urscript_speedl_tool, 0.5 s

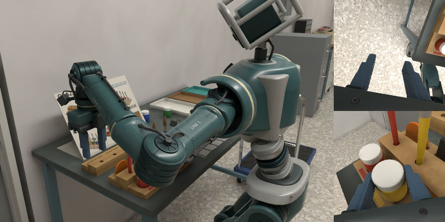R -38 544 923, -78 50 -38, -44 -1 90, 47. L -198 369 700, 0 100 0, 59 0 81, 44. Base. Camera 614, 0 35 94, 100 1 0

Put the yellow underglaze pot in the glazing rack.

speedl(in_tool([-0.007, 0.001, 0.017, 0.00, 0.00, 0.00]), a=5) # right
rq_move(158) # right
speedl(in_tool([0.000, 0.000, 0.000, 0.00, 0.00, 0.00]), a=5) # left
rq_move(153) # left
set_base([0.000, 0.000, 0.000])
